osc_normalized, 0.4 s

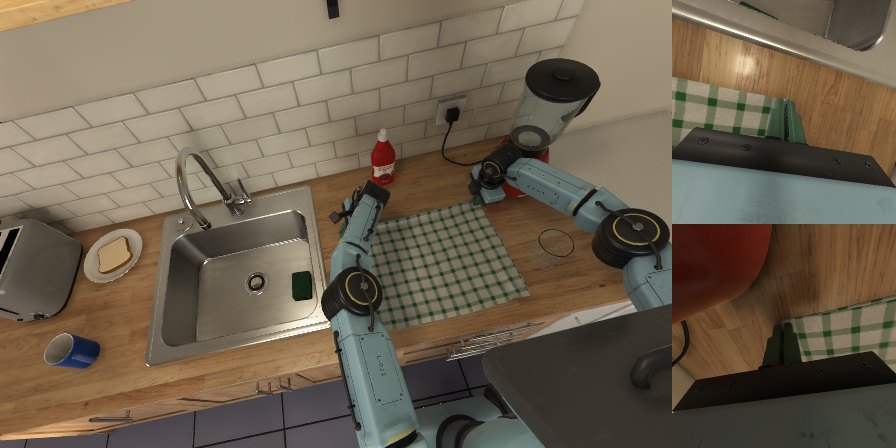R 646 -173 929, 13 -1 -99, -99 0 -13, 3. L 635 255 933, 11 45 -89, 99 0 12, 2. Camera 145 257 1773, 53 1 -85, -18 -98 -13

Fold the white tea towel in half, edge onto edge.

[-0.002, 0.002, 0.002, 0.000, 0.000, 0.000, 0.23, 0.006, -0.002, 0.008, 0.000, 0.000, 0.000, 0.23]
